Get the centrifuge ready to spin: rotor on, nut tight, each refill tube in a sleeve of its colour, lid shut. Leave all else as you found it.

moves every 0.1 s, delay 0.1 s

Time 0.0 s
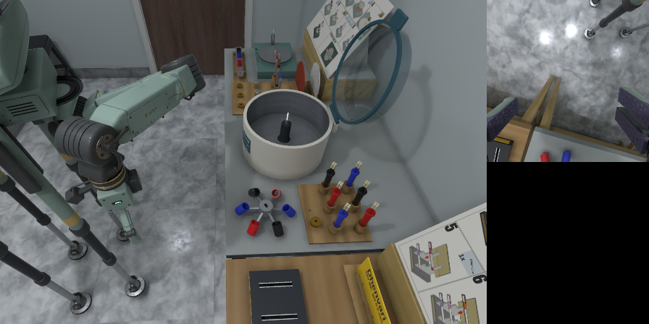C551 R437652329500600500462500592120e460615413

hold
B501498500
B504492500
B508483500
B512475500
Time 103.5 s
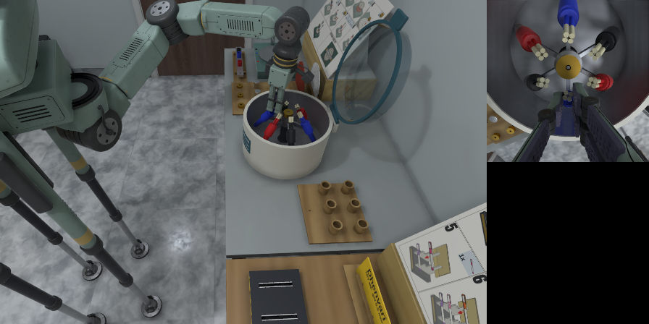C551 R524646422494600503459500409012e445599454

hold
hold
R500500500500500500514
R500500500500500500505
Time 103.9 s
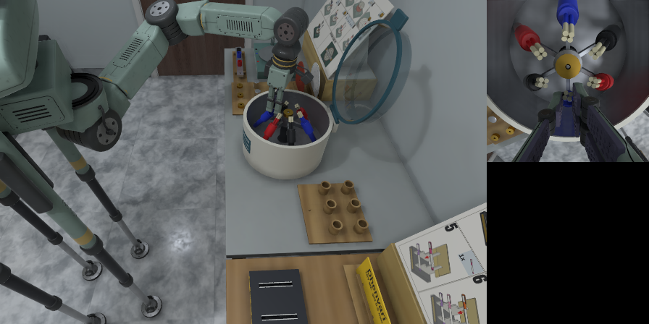C551 R524646422494600503459500409012e445599455

hold
hold
R501495499
R504487498
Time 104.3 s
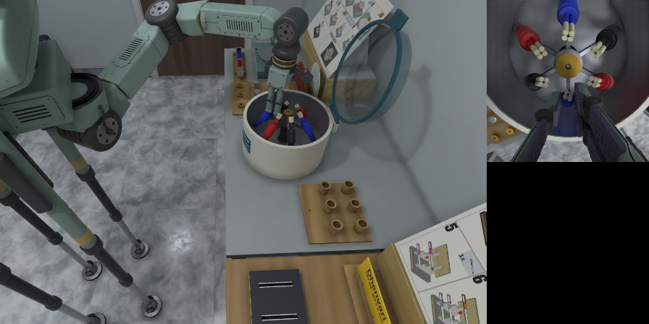C551 R524646422494600503459500409017e445599455

R508474497500500499500
R512463497500499498500
R515456496499497494500
R517457497498495488500
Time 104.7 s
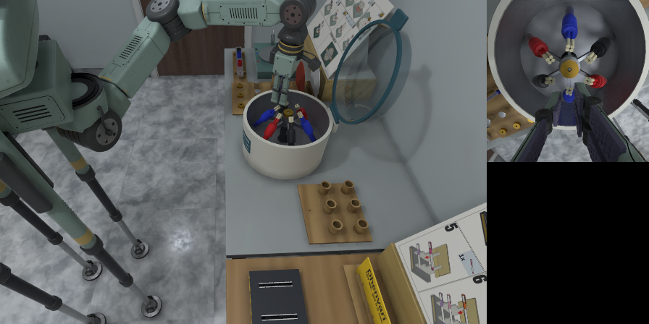C551 R528634421496600502460501408017e447594451

R521457498497493485540
R527458499497492484540
R532460498497492484540
R534461498497492483540e508496493
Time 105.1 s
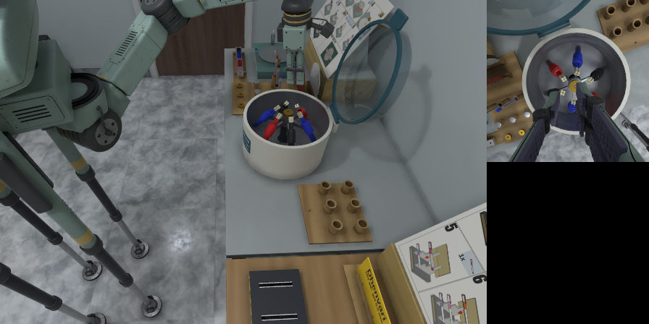C551 R538616421517598499470505405025e447588448

R534461498497492483537e511502494
R535462499497492483500e515504493
R535462499497492483500e515503491
R535461499497492483500e512501490
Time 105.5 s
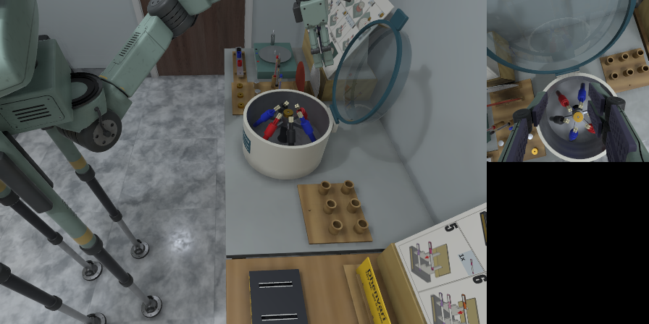C551 R553599420540591498483506402060e452587445

R534461500497492483500e515501488
R534461501497492483500e516501487
R535461500497492483500e518502485
R533463499498492484500e515499485
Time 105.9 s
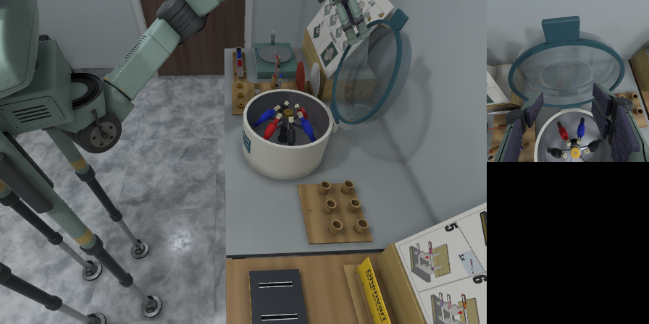C551 R567582420561579500496503400066e459587439

R526470499498493487500
R519478500499495490500
R511487501500497493500
R505495501500499496500
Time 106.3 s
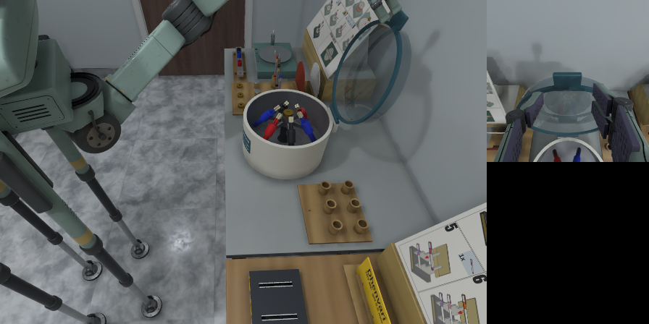C551 R577570420573568504504501400066e464586433

hold
hold
hold
R505504500500500500503
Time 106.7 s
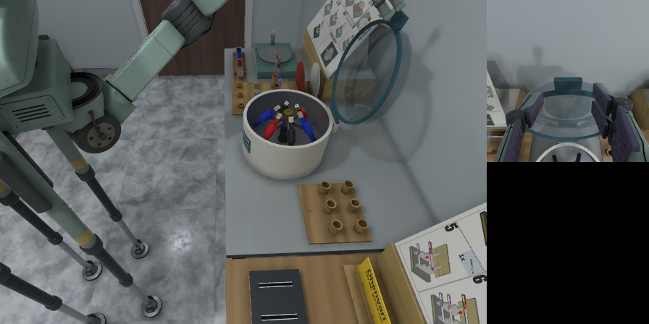C551 R578570420574567504505500400066e464586433

R510509500
R515514500500500500497
R517516500
R515514499
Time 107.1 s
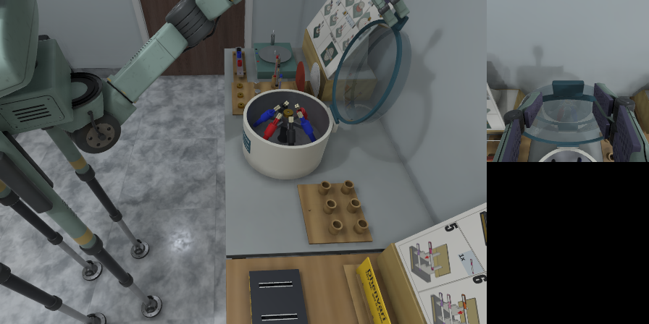C551 R582574420574567504505500400067e466587432

R512511499500500500480
R507506499
R504503500
hold
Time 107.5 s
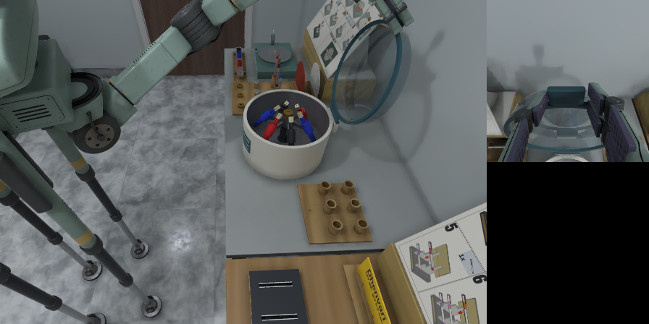C551 R587578420574567504505500400051e469589430

hold
R494499498
R486497498
R474495497500501499500
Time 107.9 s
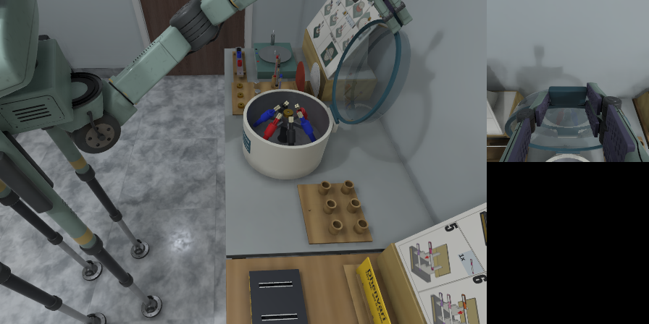C551 R585577420575566504505500400050e468589431

R465494497500501499500
R456495497500501499500
R450497497500501499500
R447500497e467509529
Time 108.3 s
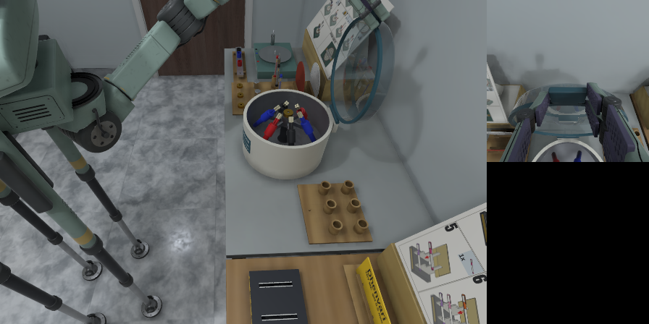C551 R570575420577564505506501400050e458590442

R447504497
R449508497499501502500
R449512496499501503500
R449517496500501504500
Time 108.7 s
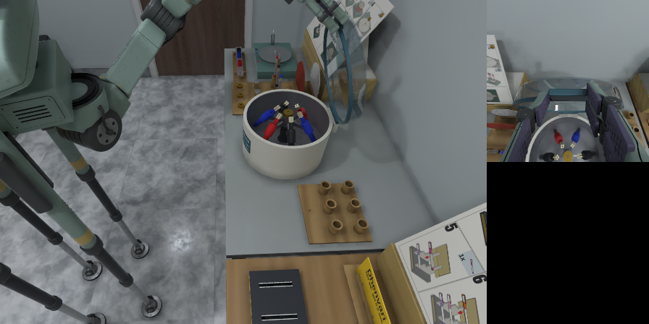C551 R547578419577564505506500400050e443594454

R452520496500501504500
R453524496500501505500
R455528496499501506500e475518514
R458531497499501507505e478521513
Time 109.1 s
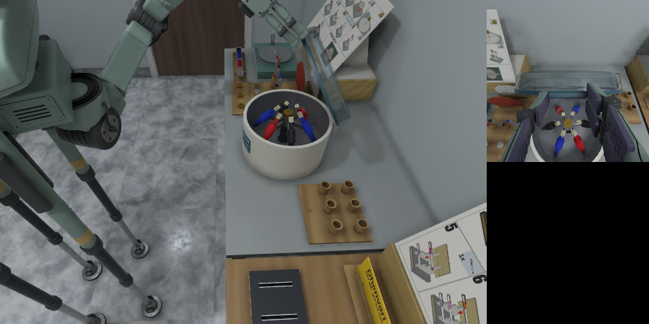C551 R526587417574567505506501400050e429600461

R461534498499501508500
R464538498500501508500
R465541497499501509500
R470543497499501510500
